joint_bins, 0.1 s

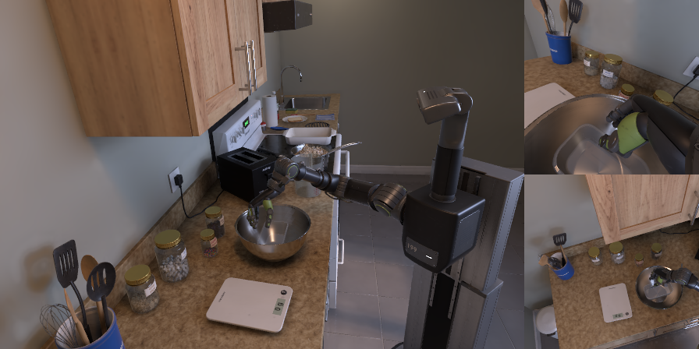R joints 148 108 62 110 -100 -81 51, 449 -385 124, 22 42 -88, 80 -60 -9, 27, tips 16 28 114, 24 70 114, 6 72 114, -11 73 111, -27 72 99. Torso joints 726. Camera 929 481 756, -46 -79 -41, -85 53 -7

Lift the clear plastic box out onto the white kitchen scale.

124 133 125 132 123 134 129 84 128 128 128 128 128 128 128 128 128 128 128 128 128 128 128 128
